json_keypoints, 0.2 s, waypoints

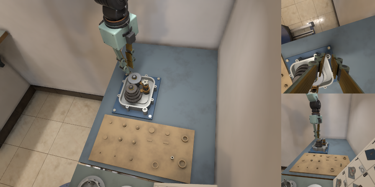R 723 -269 97, 0 0 -100, 91 -42 0, 24. Camera 213 -510 733, 50 20 -84, 23 -97 -10
{"arm": {"points": [723.5, -268.4, 217.3, 703.6, -259.4, 97.3, 743.2, -278.0, 97.3]}}

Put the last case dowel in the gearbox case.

{"arm": {"points": [719.5, -272.0, 238.2, 699.9, -262.1, 118.2, 739.3, -280.9, 118.1]}}
